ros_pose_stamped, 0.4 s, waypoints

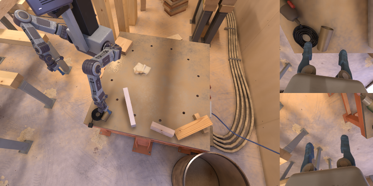R 291 -199 813, 0 0 -100, 0 100 0, 72. L 374 275 678, 0 0 -100, 1 100 0, 72. Base. Camera 587 712 1766, -39 -21 -89, -45 89 -1
right_pose: {position: {x: 0.2912, y: -0.1988, z: 0.8131}, orientation: {x: 0.000, y: 1.000, z: 0.002, w: 0.000}}
right_gripper: {position: 0.0720}
left_pose: {position: {x: 0.3739, y: 0.2749, z: 0.6783}, orientation: {x: -0.007, y: -1.000, z: 0.001, w: 0.002}}
left_gripper: {position: 0.0720}
base: {forward: 0.0000, left: 0.0000, turn_left: 0.000}

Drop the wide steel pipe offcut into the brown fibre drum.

right_pose: {position: {x: 0.2914, y: -0.1992, z: 0.8133}, orientation: {x: 0.000, y: 1.000, z: 0.000, w: 0.000}}
left_pose: {position: {x: 0.3849, y: 0.2706, z: 0.5758}, orientation: {x: -0.007, y: -1.000, z: 0.000, w: 0.001}}
base: {forward: -0.0002, left: -0.0001, turn_left: 0.000}
